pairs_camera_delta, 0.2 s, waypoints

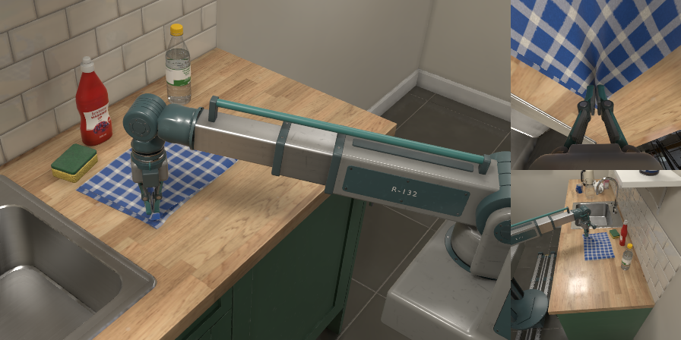R -218 76 1374, -5 78 63, 98 -8 17, 2. Base. Camera 1124, 4 -78 -63

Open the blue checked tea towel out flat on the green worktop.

position x=+7 y=-37 z=-30 rotation rx=+0.1 ry=-2.6 rz=-2.1 grip=+2 | base forward=+0 left=+0 turn_left=+0.0
